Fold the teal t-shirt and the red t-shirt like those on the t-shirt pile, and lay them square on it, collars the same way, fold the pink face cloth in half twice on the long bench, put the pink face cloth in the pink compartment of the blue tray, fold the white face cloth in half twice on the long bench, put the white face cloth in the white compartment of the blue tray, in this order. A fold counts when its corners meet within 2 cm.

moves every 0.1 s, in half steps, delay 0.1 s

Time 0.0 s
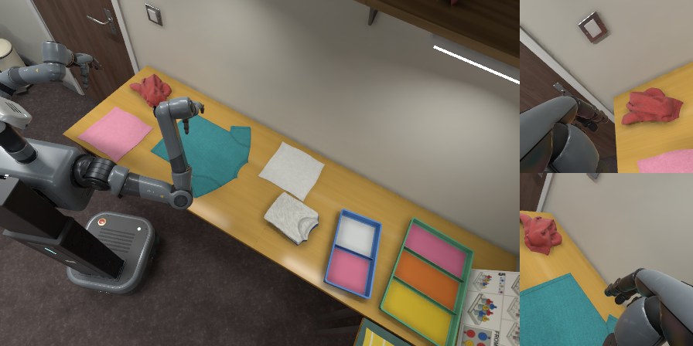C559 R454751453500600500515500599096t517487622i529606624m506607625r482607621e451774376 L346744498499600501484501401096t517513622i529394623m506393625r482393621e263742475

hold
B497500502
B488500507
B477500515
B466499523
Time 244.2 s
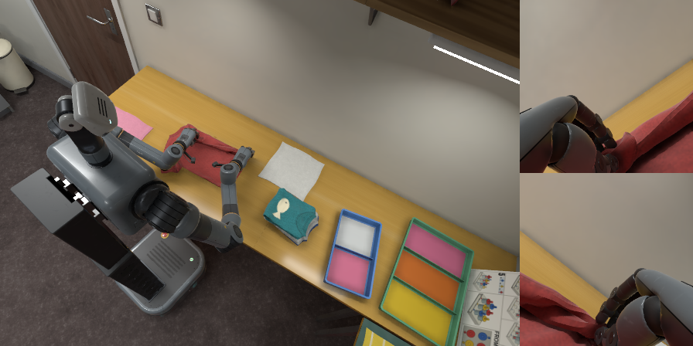C559 R517815455526585546541447574006t517536623i524558625m506559624r486558621e500760330 L452815476515585551474553419006t517464623i525441624m506441624r486442621e354756445

Rt500493500i501507500m500507500r499507500 L501500502t500508500i501493500m500493500r499493500
Rt500499500i500502500m500503500r500503500 Lt500502500i500498500m500497500r500497500
R500498500496500501500t500495500i501506500m500506500r499506500 L501498504496500501500t500505500i501494500m500494500r499494500
R501496502493500505500t500498500i500502500m500502500r500502500 L504496505492500503500t500502500i500497500m500497500r500497500
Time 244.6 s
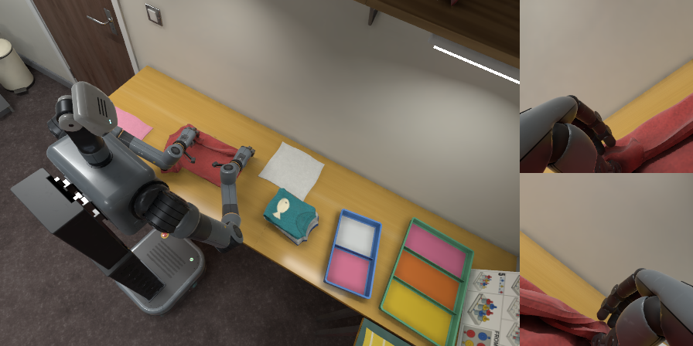C559 R517815455526585546541447574017t517530624i525563625m506564624r486564621e500760330 L452815477515585551474553419017t517470624i525437624m506437624r486437621e354756445

R503494503489500506500t500492500i501508500m500507500r499508500 L505494507487500505500t500507500i501492500m500492500r499492500
R502492506484500508500t500498500i500502500m500502500r500502500 L505496509481500507500t500502500i500498500m500498500r500498500
R502492506479500512500t500494500i501506500m500506500r499506500 L505496513477500506500t500506500i501494500m500494500r499494500e500486517
R502494506473500514500t500491500i501508500m500509500r499508500 L506494515473500508500t500509500i501492500m500492500r499492500
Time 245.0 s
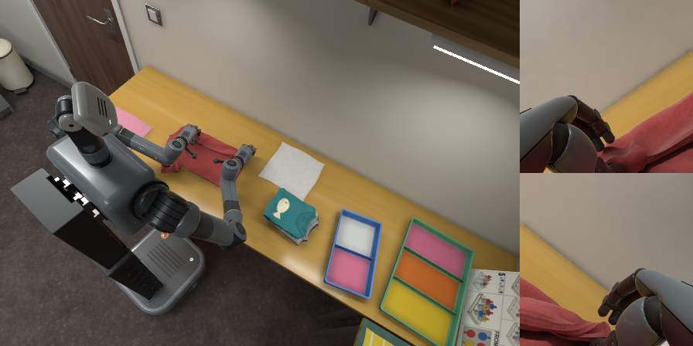C559 R517814456521590537544457579028t517525624i526569625m506569624r485569621e503758332 L453814478512590541473543414028t517475624i526431624m506431624r485431621e354755446

R501496504471500515500 L508494516469502509500m500492500
R501496504470500517500 L510496516468502512500
R501498502468500518500t500498500e535454543 L510496516466502512500
R501498502468500518500 L509498512466504511500
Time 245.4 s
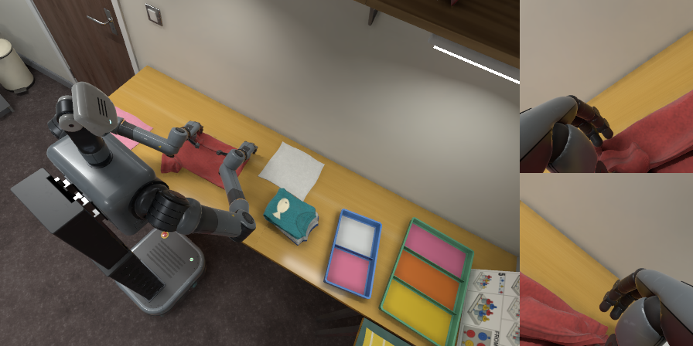C559 R517813456510598518547480586045t517516624i526577625m506578624r485577621e510750338 L454814480505598519469520407044t517484624i526423624m506423624r485423621e354751450

R501498502468500518500 L503500509467504510500
R498500501470500517500 L499502504470504511500
R494500496473500514500 L496502495474504510500
R492502490479500512500 L494504489477504508500e505486513
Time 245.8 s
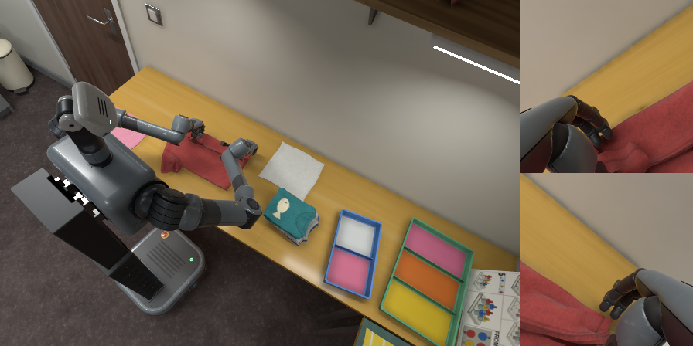C559 R517814455497600495548505587045t517516624i526577625m506578624r485577621e515742347 L454814481498600496466495406045t517484624i526423624m506422624r485422621e356748454

R493504486484500508500 L492506484483504506500
R494506483489500506500 L490506478489504504500
R493504481 L489504476494504502500
R491502482 L488502474498506501500
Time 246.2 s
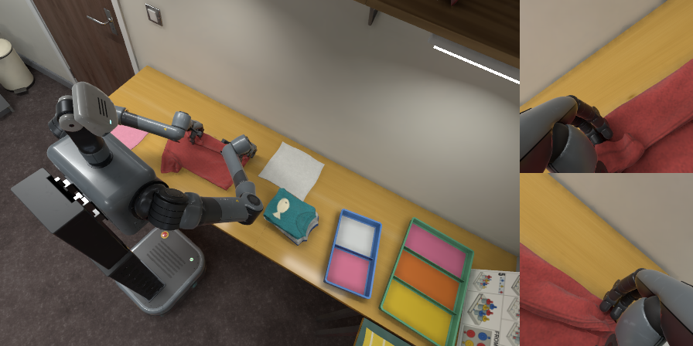C559 R515815452492598485547517586045t517516624i526577625m506578624r485577621e516740350 L452816476494599485463483408045t517484624i526423624m506422624r485422621e356746455

R489502481 L487502475
R489504481 L487502475500504500500
R491504480 L488500474500504500500
R490502478 L488500473500504500500
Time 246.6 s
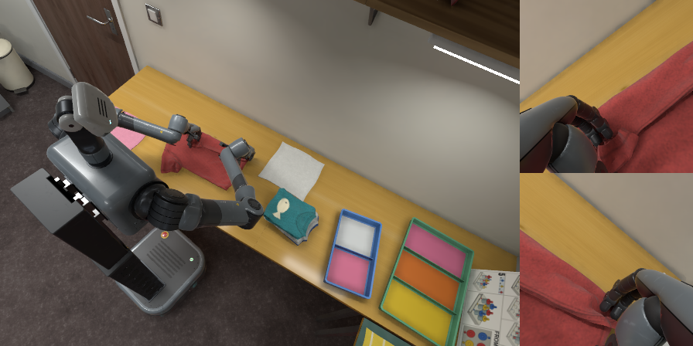C559 R512815447492599485547517586045t517516624i526577625m506578624r485577621e516741347 L450816471493599485460483410045t517484624i526423624m506422624r485422621e353747454

R488502479e506496483 L487502471
R488502479 L486502469500502500500
R488502479 L486502467500504500500
R487502481 L486502469
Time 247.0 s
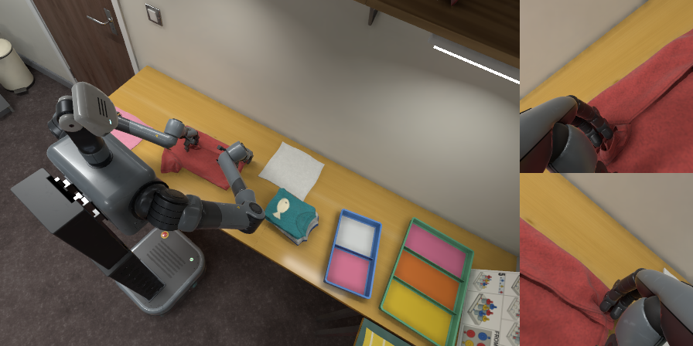C559 R510816443492599485547517586045t517516624i526577625m506578624r485577621e517740343 L447816465493599485458483411045t517484624i526423624m506422624r485422621e350747453

R487500481 L487502471
R488498479 L487502471500502500500e490498497
R488498479 L488498473
R488496479t500502500i500498500m500498500r500498500 L488494474500502500500t500498500i500502500m500502500r500502500
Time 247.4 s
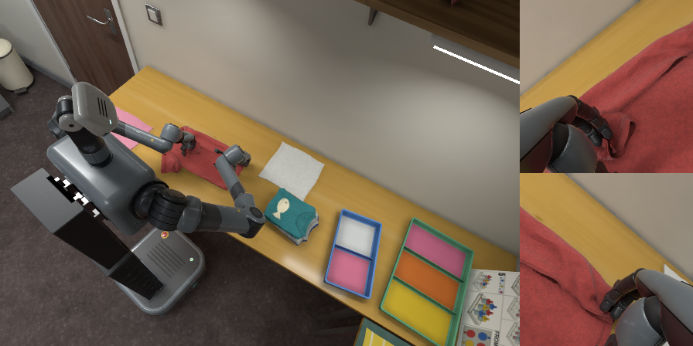C559 R507816439492599485547517586045t517516624i526577625m506578624r485577621e518741339 L444817458493599485457483411045t517484624i526423624m506422624r485422621e347747451

R491486480501500497500t500506499m500499500r500495500 L485486478502504499500t500494499m500501500r501506500
R491476482505500496500t500503500m500498500r500498500 L482476479504506499500t500496500m500502500r500502500
R491464482508500497500t500502500i500499500m500499500r500496500 L479464482508506497500t500495499i500502500r500504500
R490454484508500497500t501511498i499493499m500496499r500496500 L479458484509504497500t501486497i499508499m500504499r500503500
